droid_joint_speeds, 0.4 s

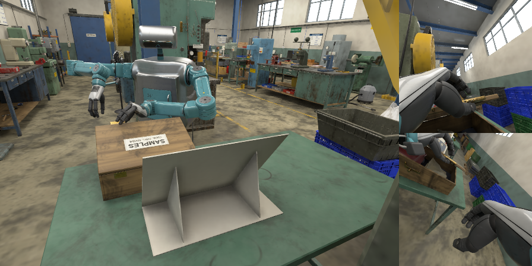R joints 105 52 -91 133 62 -76 70, 449 -148 163, 0 1 -100, 96 26 0, 41, tips 15 19 125, 21 74 125, 4 74 125. L joints 76 33 -91 119 -26 -94 125, 588 107 199, 87 -21 -45, -49 -50 -71, 22, tips 15 -27 124, 21 -64 125, 4 -64 126. Torso joints 281. Base. Camera 1236 710 502, -86 -34 -38, -37 93 2

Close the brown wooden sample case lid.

[0.00, 0.00, 0.00, 0.00, 0.00, 0.00, 0.00, 0.58, 0.000, 0.000, 0.000, 0.000, 0.000, 0.000, 0.000, 0.000, 0.000, -0.18, -0.10, -0.20, -0.19, -0.43, -0.04, 0.05, 0.83, 0.000, -0.003, 0.000, 0.000, 0.000, 0.000, 0.000, 0.000, 0.000, 0.000, 0.000, 0.000, 0.000]
